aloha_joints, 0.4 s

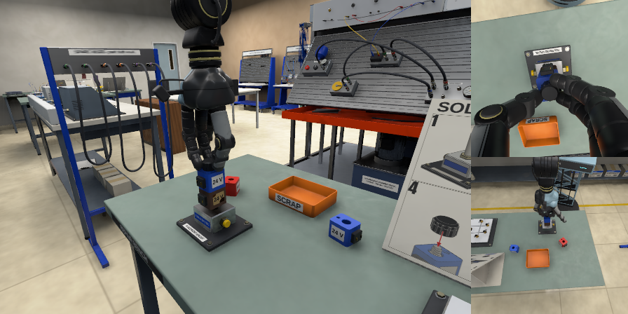R joints 19 31 25 104 -17 48 -84, 708 1 962, 1 0 -100, -15 99 0, 18, tips 0 -22 175, 30 9 177, 0 19 177, -30 108 170. Torso joints 471. Camera 574 -483 1135, 34 88 -33, 93 -37 -4
[0.324, 0.546, 0.428, 1.819, -0.300, 0.832, -1.474, 0.12, 0.000, -0.022, 0.175, 0.030, 0.009, 0.177, 0.000, 0.019, 0.177, -0.030, 0.108, 0.170, 0.471]

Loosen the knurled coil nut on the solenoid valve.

[0.380, 0.558, 0.510, 1.823, -0.354, 0.848, -1.753, 0.02, 0.000, 0.006, 0.161, 0.030, -0.009, 0.169, 0.000, -0.006, 0.165, -0.030, 0.108, 0.170, 0.471]
